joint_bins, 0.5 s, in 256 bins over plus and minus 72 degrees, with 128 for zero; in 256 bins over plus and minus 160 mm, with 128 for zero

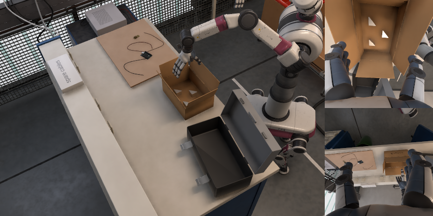R joints 146 45 65 106 -53 -79 -80, 460 -171 1335, 22 22 -95, -71 71 0, 126, tips 0 -75 145, 23 74 147, 0 74 147, -23 74 147. L joints 126 -13 -30 66 33 -70 23, 627 273 1149, -1 0 -100, -71 -71 1, 126, tips 0 81 141, 23 -80 143, 0 -80 143, -23 -80 143. Torso joints 306. Camera 310 1575 2525, 22 -57 -79, -96 -28 -7

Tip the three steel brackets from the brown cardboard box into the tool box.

128 128 128 128 128 128 127 255 128 128 128 128 128 128 128 128 128 128 128 128 125 128 129 127 128 130 129 255 128 128 128 128 128 128 128 128 128 128 128 128 128
